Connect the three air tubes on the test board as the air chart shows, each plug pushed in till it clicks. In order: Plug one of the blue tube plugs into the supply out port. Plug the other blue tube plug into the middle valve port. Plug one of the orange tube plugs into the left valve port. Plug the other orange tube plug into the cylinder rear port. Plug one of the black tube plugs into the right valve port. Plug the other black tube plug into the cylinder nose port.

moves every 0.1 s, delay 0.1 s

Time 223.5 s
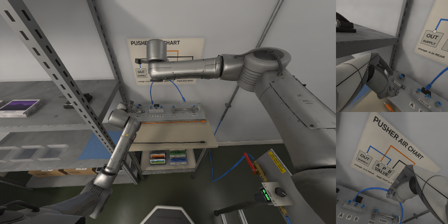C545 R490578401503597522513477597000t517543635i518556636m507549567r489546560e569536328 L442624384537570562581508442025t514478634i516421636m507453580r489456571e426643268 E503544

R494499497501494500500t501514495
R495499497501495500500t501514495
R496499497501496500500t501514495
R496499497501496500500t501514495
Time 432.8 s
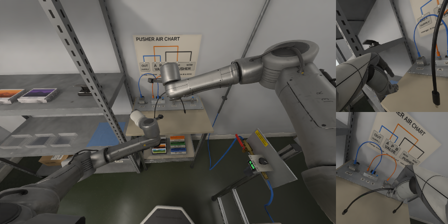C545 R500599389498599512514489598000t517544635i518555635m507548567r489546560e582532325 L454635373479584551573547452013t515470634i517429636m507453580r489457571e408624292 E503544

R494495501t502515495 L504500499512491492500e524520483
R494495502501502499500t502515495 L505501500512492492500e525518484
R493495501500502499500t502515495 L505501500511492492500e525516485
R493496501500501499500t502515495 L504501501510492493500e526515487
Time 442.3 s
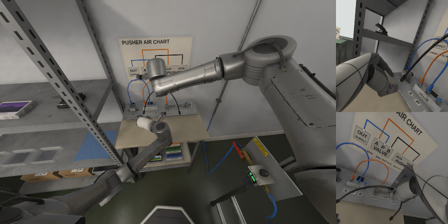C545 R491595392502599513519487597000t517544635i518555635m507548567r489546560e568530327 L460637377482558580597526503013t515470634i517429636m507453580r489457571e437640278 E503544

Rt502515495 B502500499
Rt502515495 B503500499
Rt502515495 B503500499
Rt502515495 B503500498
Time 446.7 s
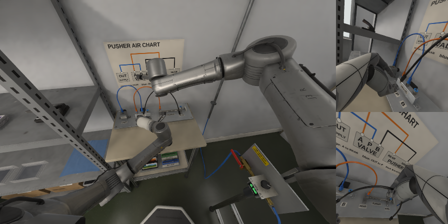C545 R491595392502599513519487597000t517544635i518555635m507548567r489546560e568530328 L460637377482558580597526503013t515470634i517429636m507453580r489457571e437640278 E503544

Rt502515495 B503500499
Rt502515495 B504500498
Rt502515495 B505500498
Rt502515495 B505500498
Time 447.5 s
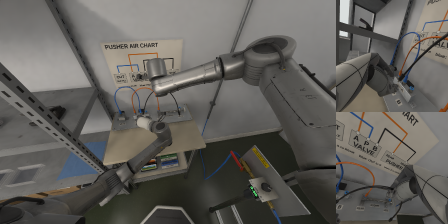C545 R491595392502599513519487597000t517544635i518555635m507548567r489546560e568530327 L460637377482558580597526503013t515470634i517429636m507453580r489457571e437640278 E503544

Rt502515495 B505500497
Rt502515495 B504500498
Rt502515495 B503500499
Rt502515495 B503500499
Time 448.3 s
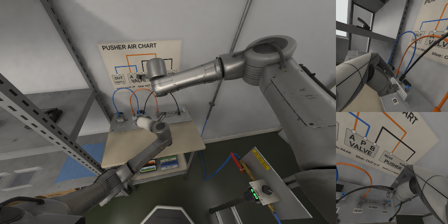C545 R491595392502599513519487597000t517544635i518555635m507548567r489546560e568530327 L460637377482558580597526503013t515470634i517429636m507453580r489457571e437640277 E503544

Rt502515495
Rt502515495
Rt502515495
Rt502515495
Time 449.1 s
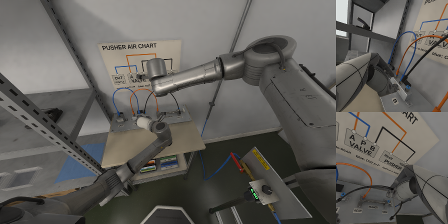C545 R491595392502599513519487597000t517544635i518555635m507548567r489546560e568530327 L460637377482558580597526503013t515470634i517429636m507453580r489457571e437640278 E503544

Rt502515495
Rt502515495
Rt502515495
Rt502515495
Rt502515495
R500499500t502515495
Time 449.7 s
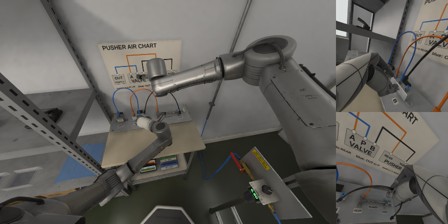C545 R491595392502599513519487597000t517544635i518555635m507548567r489546560e568530327 L460637377482558580597526503013t515470634i517429636m507453580r489457571e437640278 E503544

R500500501t502515495
R500500503t502515495
R501501504t502515495
R500501505t502515495
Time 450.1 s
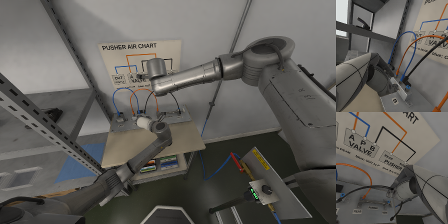C545 R491596393502599513519487597000t517544635i518555635m507548567r489546560e568530328 L460637377482558580597526503013t515470634i517429636m507453580r489457571e437640278 E503544

R500502505t502515495
R500502507t502515495
R500502508t502515495
R500502508t502515495
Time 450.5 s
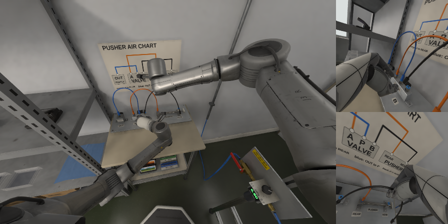C545 R491597396502599513518487597000t517544635i518555635m507548567r489546560e567532328 L460637377482558580597526503013t515470634i517429636m507453580r489457571e437640278 E503544

R500502507t502515495
R500502507t502515495
R500501506t502515495
R501501505t502515495
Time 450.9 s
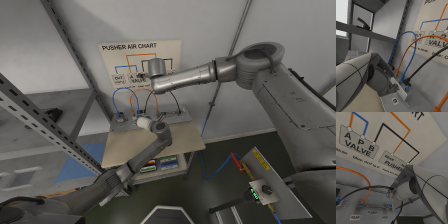C545 R491598400502599513518487597000t517544635i518555635m507548567r489546560e565534328 L460637377482558580597526503013t515470634i517429636m507453580r489457571e437640278 E503544

R501501505t502515495
R501501504t502515495
R500500502t502515495
R500499500t502515495
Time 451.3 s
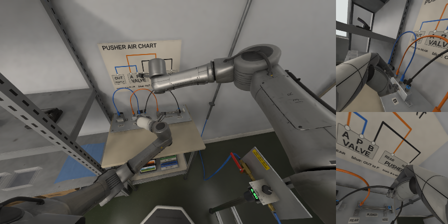C545 R491599403502599513519487597000t517544635i518555635m507548567r489546560e564535329 L460637377482558580597526503013t515470634i517429636m507453580r489457571e437640278 E503544

Rt502515495
Rt502515495
Rt502515495
Rt502515495
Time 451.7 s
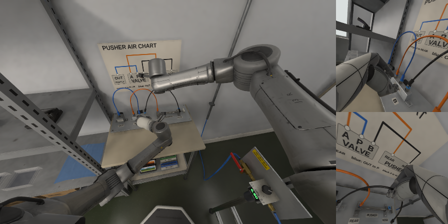C545 R491599403502599513519487597000t517544635i518555635m507548567r489546560e564535329 L460637377482558580597526503013t515470634i517429636m507453580r489457571e437640278 E503544

Rt502515495
Rt502515495
Rt502515495
Rt502515495
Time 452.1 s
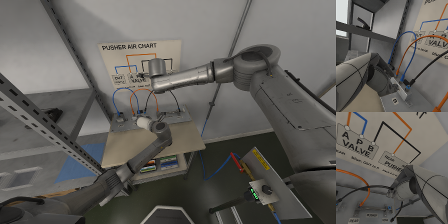C545 R491599403502599513519487597000t517544635i518555635m507548567r489546560e564535329 L460637377482558580597526503013t515470634i517429636m507453580r489457571e437640278 E503544

Rt502515495
Rt502515495
Rt502515495
Rt502515495
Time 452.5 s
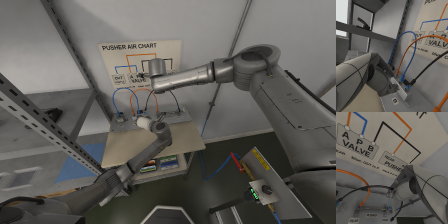C545 R491599403502599513519487597000t517544635i518555635m507548567r489546560e564535329 L460637377482558580597526503013t515470634i517429636m507453580r489457571e437640278 E503544

Rt502515495
Rt502515495
Rt502515495
Rt502515495
Rt502515495
Rt502515495
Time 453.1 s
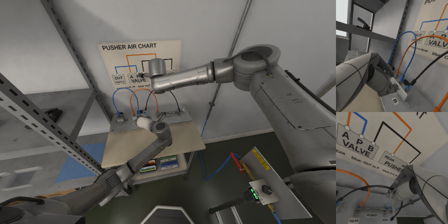C545 R491599403502599513519487597000t517544635i518555635m507548567r489546560e564535329 L460637377482558580597526503013t515470634i517429636m507453580r489457571e437640278 E503544

Rt502515495
Rt502515495
Rt502515495
Rt502515495
Rt502515495
Rt502515495
Rt502515495
Rt502515495
Rt502515495
Rt502515495
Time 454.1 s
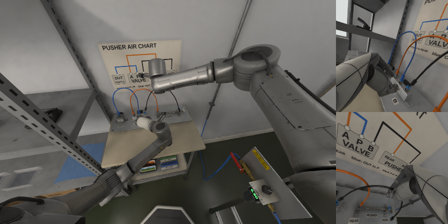C545 R491599403502599513519487597000t517544635i518555635m507548567r489546560e564535329 L460637377482558580597526503013t515470634i517429636m507453580r489457571e437640278 E503544

Rt502515495
Rt502515495
Rt502515495
Rt502515495
Rt502515495
Rt502515495
Rt502515495
Rt502515495
Rt502515495
Rt502515495
Rt502515495
Rt502515495
Rt502515495
Rt502515495
Rt502515495
Rt502515495
Rt502515495
Rt502515495
Rt502515495
Rt502515495
Rt502515495
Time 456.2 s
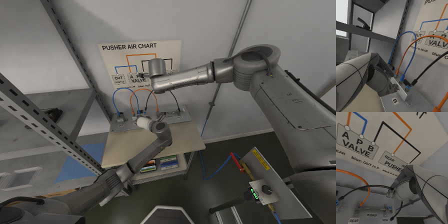C545 R491599403502599513519487597000t517544635i518555635m507548567r489546560e564535329 L460637377482558580597526503013t515470634i517429636m507453580r489457571e437640278 E503544

Rt502515495
Rt502515495
Rt502515495
Rt502515495
Rt502515495
Rt502515495
Rt502515495
Rt502515495
Rt502515495
Rt502515495
Rt502515495
Rt502515495
Rt502515495
Rt502515495
Rt502515495
Rt502515495
Rt502515495
Rt502515495
Rt502515495
Rt502515495
Rt502515495
Rt502515495
Rt502515495
Rt502515495
Rt502515495
Rt502515495
Rt502515495
Rt502515495
Rt502515495
Rt502515495
R500499498t502515495
R500499497t502515495
R500499496t502515495
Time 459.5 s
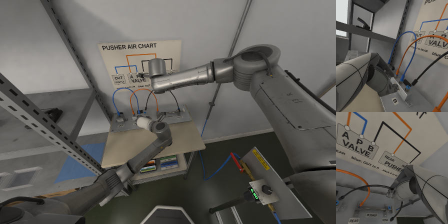C545 R491599403502599513519487597000t517544635i518555635m507548567r489546560e564535329 L460637377482558580597526503013t515470634i517429636m507453580r489457571e437640278 E503544

R500499496t502515495
Rt502515495
R500499497t502515495
R500499496t502515495
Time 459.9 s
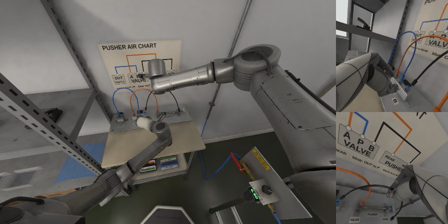C545 R490599402502599513518487597000t517544635i518555635m507548567r489546560e564535329 L460637377482558580597526503013t515470634i517429636m507453580r489457571e437640278 E503544

R500499495t502515495
R501499496t502515495
R501499496t502515495e498498500
Rt502515495
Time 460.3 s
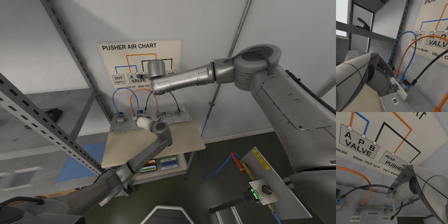C545 R490599401502599513518487597000t517544635i518555635m507548567r489546560e565535329 L460637377482558580597526503013t515470634i517429636m507453580r489457571e437640278 E503544

R500498497t502515495
Rt502515495
R500499498t502515495
Rt502515495
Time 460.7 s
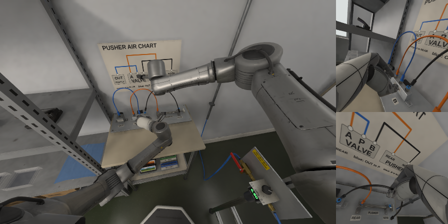C545 R490599400502599513519487597000t517544635i518555635m507548567r489546560e564534328 L460637377482558580597526503013t515470634i517429636m507453580r489457571e437640278 E503544

Rt502515495
Rt502515495
Rt502515495
Rt502515495
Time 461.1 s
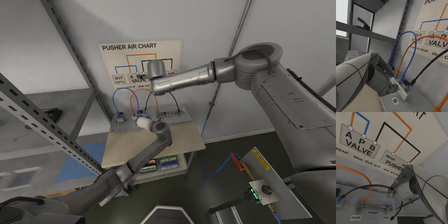C545 R490600400502599513519487597000t517544635i518555635m507548567r489546560e564534328 L460637377482558580597526503013t515470634i517429636m507453580r489457571e437640278 E503544

Rt502515495
Rt502515495
Rt502515495
Rt502515495
Rt502515495
Rt502515495
Rt502515495
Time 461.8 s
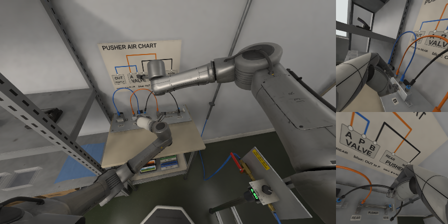C545 R490600400502599513519487597000t517544635i518555635m507548567r489546560e564534328 L460637377482558580597526503013t515470634i517429636m507453580r489457571e437640278 E503544

Rt502515495
Rt502515495
Rt502515495
Rt502515495
Rt502515495
Rt502515495
Rt502515495
Rt502515495
Rt502515495
Rt502515495
Rt502515495
Rt502515495
Rt502515495
Rt502515495
Rt502515495
Rt502515495
Rt502515495
Rt502515495
Rt502515495
Rt502515495
Rt502515495
Rt502515495
Rt502515495
Rt502515495
Rt502515495
Rt502515495
Rt502515495
Rt502515495
Rt502515495
Rt502515495
Rt502515495
Rt502515495
Rt502515495
Rt502515495
Rt502515495
Rt502515495
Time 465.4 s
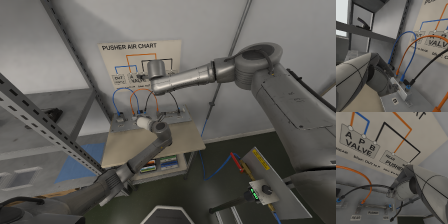C545 R490600400502599513519487597000t517544635i518555635m507548567r489546560e564534328 L460637377482558580597526503013t515470634i517429636m507453580r489457571e437640278 E503544

Rt502515495
Rt502515495
Rt502515495
Rt502515495
Rt502515495
Rt502515495
Rt502515495
Rt502515495
Rt502515495
Rt502515495
Rt502515495
Rt502515495
Rt502515495
R500499498t502515495
R500499497t502515495
Rt502515495
Rt502515495
Rt502515495
Rt502515495
R501500498t502515495
R501501498t502515495
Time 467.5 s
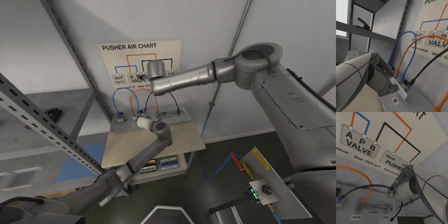C545 R490600400502599513519487597000t517544635i518555635m507548567r489546560e564534328 L460637377482558580597526503013t515470634i517429636m507453580r489457571e437640278 E503544

R501501498t502515495
R500501499t502515495
R500501499t502515495
R500501499t502515495
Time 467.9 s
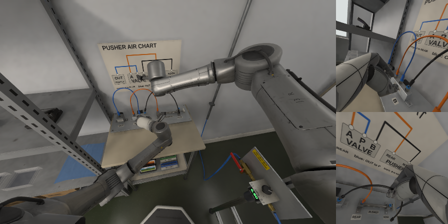C545 R490600399502599513519487597000t517544635i518555635m507548567r489546560e565535328 L460637377482558580597526503013t515470634i517429636m507453580r489457571e437640278 E503544

Rt502515495
R501500498t502515495
R501500498t502515495
Rt502515495
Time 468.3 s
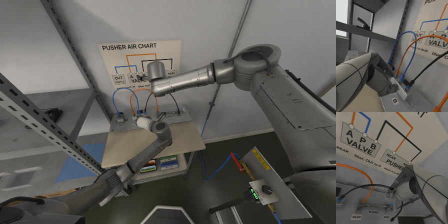C545 R490601399502599513518487597000t517544635i518555635m507548567r489546560e564535329 L460637377482558580597526503013t515470634i517429636m507453580r489457571e437640278 E503544

Rt502515495
Rt502515495
Rt502515495
Rt502515495
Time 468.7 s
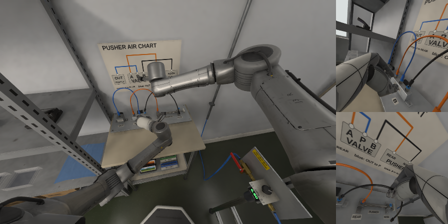C545 R490601399502599513519487597000t517544635i518555635m507548567r489546560e565535329 L460637377482558580597526503013t515470634i517429636m507453580r489457571e437640278 E503544

Rt502515495
Rt502515495
Rt502515495
Rt502515495
R501499499t502515495
Rt502515495
Rt502515495
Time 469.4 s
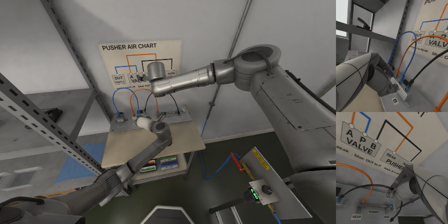C545 R490601399502599513519487597000t517544635i518555635m507548567r489546560e565535329 L460637377482558580597526503013t515470634i517429636m507453580r489457571e437640278 E503544

Rt502515495
R502498499t502515495
Rt502515495
Rt502515495
R501499498t502515495
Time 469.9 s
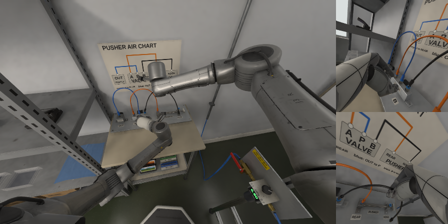C545 R490601400502599513519487597000t517544635i518555635m507548567r489546560e565535329 L460637377482558580597526503013t515470634i517429636m507453580r489457571e437640278 E503544

Rt502515495
R502498498t502515495
Rt502515495
Rt502515495
Rt502515495
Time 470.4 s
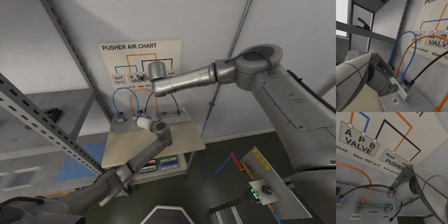C545 R491601399502599513519487597000t517544635i518555635m507548567r489546560e565535328 L460637377482558580597526503013t515470634i517429636m507453580r489457571e437640278 E503544

Rt502515495
Rt502515495
Rt502515495
Rt502515495
Rt502515495
Rt502515495
Rt502515495
Rt502515495
Rt502515495
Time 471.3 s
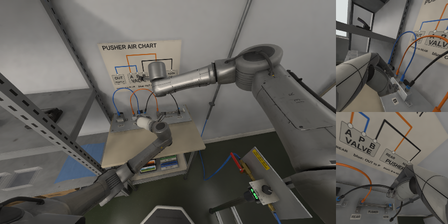C545 R491601399502599513519487597000t517544635i518555635m507548567r489546560e565535328 L460637377482558580597526503013t515470634i517429636m507453580r489457571e437640278 E503544

Rt502515495
Rt502515495
Rt502515495
Rt502515495
Rt502515495
R500499499t502515495
Rt502515495
Rt502515495
Rt502515495
Rt502515495
R501499499t502515495
R501500499t502515495
Rt502515495
Rt502515495
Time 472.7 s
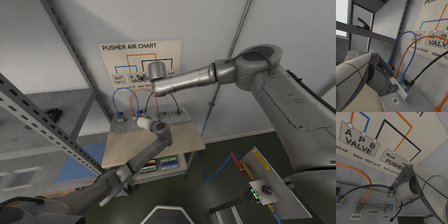C545 R491601400502599513519487597000t517544635i518555635m507548567r489546560e565535329 L460637377482558580597526503013t515470634i517429636m507453580r489457571e437640278 E503544

Rt502515495
Rt502515495
Rt502515495
Rt502515495
Rt502515495
Rt502515495
Rt502515495
Rt502515495
Rt502515495
Rt502515495
Rt502515495
Rt502515495
Rt502515495
Rt502515495
Rt502515495
Rt502515495
Rt502515495
Rt502515495
R500499499t502515495
Rt502515495
R500500499t502515495
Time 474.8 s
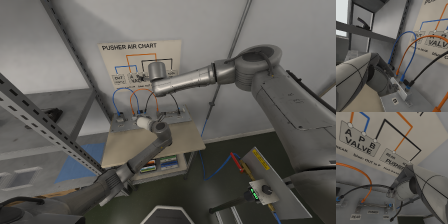C545 R491601400502599513519487597000t517544635i518555635m507548567r489546560e565535329 L460637377482558580597526503013t515470634i517429636m507453580r489457571e437640278 E503544

Rt502515495
R501500499t502515495
Rt502515495
R501500498t502515495
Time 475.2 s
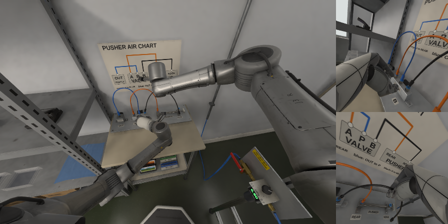C545 R491602400502599513518487597000t517544635i518555635m507548567r489546560e565536329 L460637377482558580597526503013t515470634i517429636m507453580r489457571e437640278 E503544

Rt502515495
Rt502515495
Rt502515495
Rt502515495
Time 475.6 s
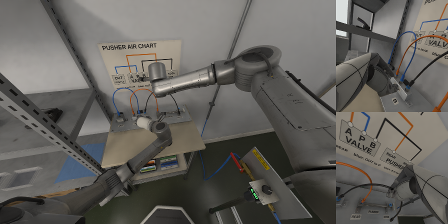C545 R491602400502599513519487597000t517544635i518555635m507548567r489546560e565536329 L460637377482558580597526503013t515470634i517429636m507453580r489457571e437640278 E503544

Rt502515495
Rt502515495
Rt502515495
Rt502515495
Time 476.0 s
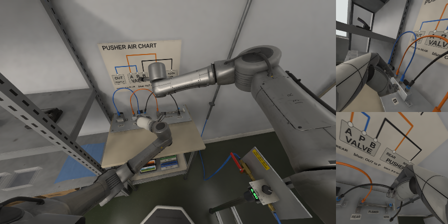C545 R491602400502599513519487597000t517544635i518555635m507548567r489546560e565536329 L460637377482558580597526503013t515470634i517429636m507453580r489457571e437640278 E503544

Rt502515495
Rt502515495
Rt502515495
Rt502515495
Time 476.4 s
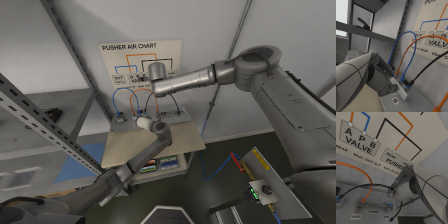C545 R491602400502599513519487597000t517544635i518555635m507548567r489546560e565536329 L460637377482558580597526503013t515470634i517429636m507453580r489457571e437640278 E503544

Rt502515495
Rt502515495
Rt502515495
Rt502515495
Rt502515495
Rt502515495
Rt502515495
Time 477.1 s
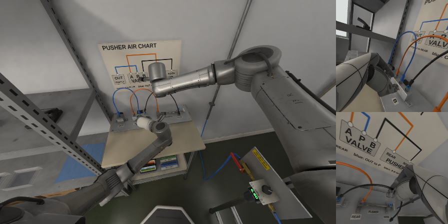C545 R491602400502599513519487597000t517544635i518555635m507548567r489546560e565536329 L460637377482558580597526503013t515470634i517429636m507453580r489457571e437640278 E503544

Rt502515495
Rt502515495
Rt502515495 L500499500
Rt502515495 L500500502
Rt502515495 L500501503
Rt502515495 L501501504
R501499499t502515495 L500501504499500501500
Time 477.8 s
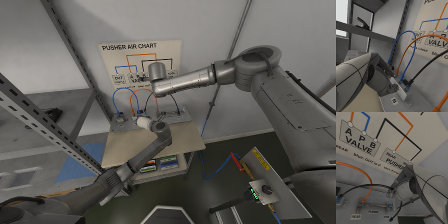C545 R491602400502599513519487597000t517544635i518555635m507548567r489546560e565536329 L460638378482558580597526503013t515470634i517429636m507453580r489457571e437640278 E503544

Rt502515495 L500501505
Rt502515495 L500502506
R501499499t502515495 L500502507500500501500
Rt502515495 L500503507
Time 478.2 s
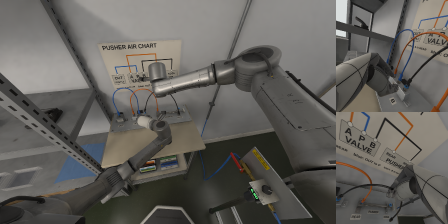C545 R491602400502599513519487597000t517544635i518555635m507548567r489546560e565536329 L460638380482558579596527503013t515470634i517429636m507453580r489457571e438639280 E503544

R502499499t502515495 L501503507
Rt502515495 L501503507
Rt502515495 L500502507499500501500
Rt502515495 L500501506
